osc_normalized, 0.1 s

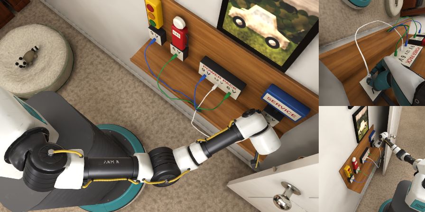R 607 -533 105, 70 -30 -65, -9 86 -50, 0, tips 16 36 124, 16 57 126, 7 45 63, -10 43 56, -22 42 51. Base. Camera 201 -484 1105, 18 27 -95, 69 -72 -7

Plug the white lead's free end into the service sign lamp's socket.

[-0.008, -0.001, -0.001, 0.000, 0.000, 0.000, 1.00, -0.003, -0.053, 0.022, -0.013, 0.058, 0.027, 0.000, 0.000, 0.000, 0.000, 0.000, 0.000, 0.000, 0.000, 0.000, 0.000, 0.000, 0.000]
